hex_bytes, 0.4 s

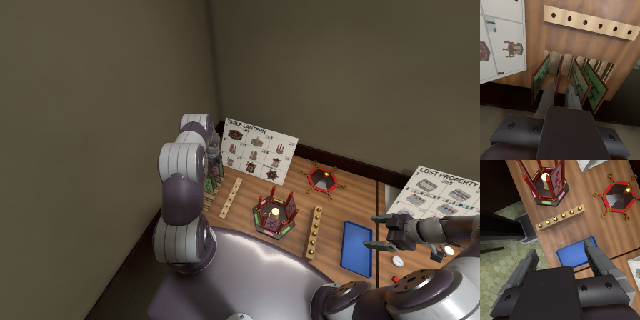R 459 684 183, -33 91 24, 57 0 82, 92. L -143 851 565, -8 100 3, -39 0 -92, 24. Base. Camera 1817, 0 81 58, 100 0 0

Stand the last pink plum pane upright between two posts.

8008008008008008000498057FE7FF800800800FF0800800800
